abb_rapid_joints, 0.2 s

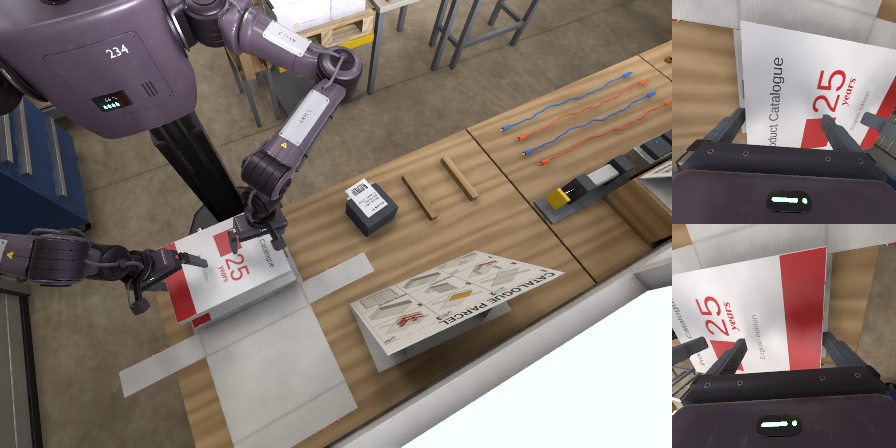R joints 71 42 -79 104 -77 -6 148, 454 -89 142, 0 29 -96, -1 -96 -29, 110. L joints 73 45 -81 104 -76 -4 147, 453 109 142, -1 -28 -96, 1 -96 28, 110. Torso joints 835. Base. Camera 803 160 908, -36 19 -91, 45 89 1
T_ROB_R: MoveAbsJ [70.7,42.3,-78.5,103.5,-76.9,-5.5,147.9], vmax, fine, tool0;
T_ROB_R: g_MoveTo 110.0;
T_ROB_L: MoveAbsJ [72.6,44.8,-80.8,104.3,-76.1,-3.6,147.0], vmax, fine, tool0;
T_ROB_L: g_MoveTo 110.0;
Set_torso [835.4];
Set_base [0.0,0.0,0.0];

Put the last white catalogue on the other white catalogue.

T_ROB_R: MoveAbsJ [69.9,42.4,-77.7,104.2,-74.5,-4.6,147.7], vmax, fine, tool0;
T_ROB_L: MoveAbsJ [71.9,44.9,-80.0,104.9,-73.8,-2.6,146.8], vmax, fine, tool0;
